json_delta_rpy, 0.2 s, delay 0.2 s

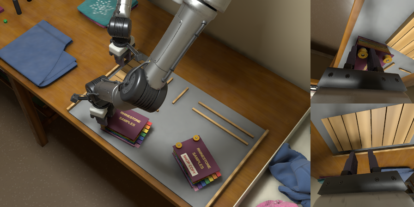R 34 -159 928, 0 0 -100, 100 6 0, 30. L 267 -35 895, 0 1 -100, -95 -32 0, 30. Base. Camera 799 666 2185, -44 -38 -81, -65 76 0

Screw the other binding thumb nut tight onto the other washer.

{"left": {"position": {"x": 0.4, "y": -0.3, "z": 0.2}, "rotation": {"roll": -0.2, "pitch": -0.3, "yaw": 24.0}}}
